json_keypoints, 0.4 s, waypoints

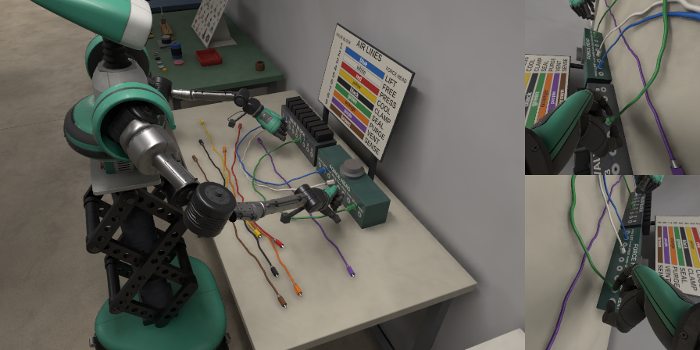R 570 -327 67, 63 -22 -75, 31 95 -2, 11, tips 17 29 106, 18 65 108, 6 44 74, -10 40 66, -21 39 59. L 570 156 66, 56 17 -81, -30 95 -1, 11, tips 17 -29 106, 18 -65 108, 7 -44 74, -10 -40 66, -21 -39 60. Base. Camera 6 -1169 982, 27 74 -61, 94 -35 0
{"right": {"points": [494.9, -300.2, 157.0, 565.5, -341.3, 67.8, 575.1, -311.9, 67.2], "thumb": [17.5, 28.5, 106.5], "index": [17.7, 65.1, 107.7], "middle": [6.5, 43.6, 74.2], "ring": [-9.7, 40.0, 66.5], "little": [-21.2, 39.2, 59.3]}, "left": {"points": [502.5, 134.7, 162.9, 565.1, 170.1, 65.6, 574.4, 141.0, 65.8], "thumb": [17.4, -28.8, 106.0], "index": [17.8, -65.0, 107.7], "middle": [6.6, -43.7, 74.2], "ring": [-9.8, -40.0, 65.9], "little": [-21.3, -39.3, 59.6]}, "base": [0.0, 0.0, 0.000]}

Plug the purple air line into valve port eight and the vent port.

{"right": {"points": [491.1, -326.5, 143.4, 543.0, -398.3, 61.1, 564.1, -375.9, 60.6], "thumb": [17.4, 28.6, 106.3], "index": [17.7, 65.0, 107.7], "middle": [6.5, 43.7, 74.3], "ring": [-9.8, 39.8, 66.2], "little": [-21.2, 39.1, 60.0]}, "left": {"points": [497.9, 139.5, 152.5, 542.7, 199.2, 57.3, 563.3, 176.7, 57.7], "index": [17.8, -64.8, 107.7], "middle": [6.6, -43.8, 74.4], "ring": [-9.8, -39.9, 66.4], "little": [-21.1, -39.4, 59.6]}}
